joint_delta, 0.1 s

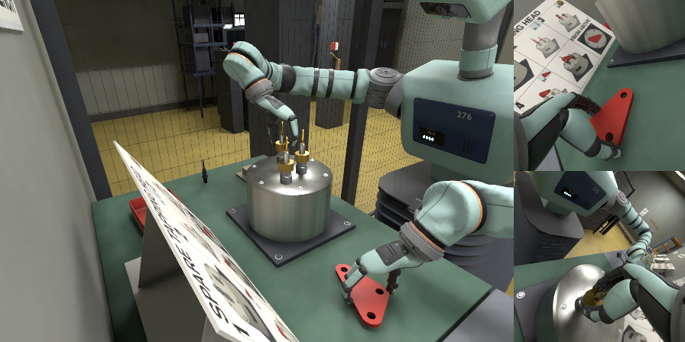R joints 95 62 -56 87 163 -110 -31, 518 -151 188, 1 0 -100, -45 89 0, 27, tips 13 19 105, 18 59 106, 3 58 105. L joints 90 73 -84 123 67 -61 83, 527 160 17, -1 -3 -100, -94 34 0, 64, tips 14 -3 105, 18 -79 106, 3 -79 105. Torso joints 145. Base. Camera 848 387 429, -39 -81 -44, -89 45 -3

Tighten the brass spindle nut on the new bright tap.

R498504499506488518515497t500503499i500497499m501500500 L500499500499500500499485t502467495i499522499m500511499 B500500500
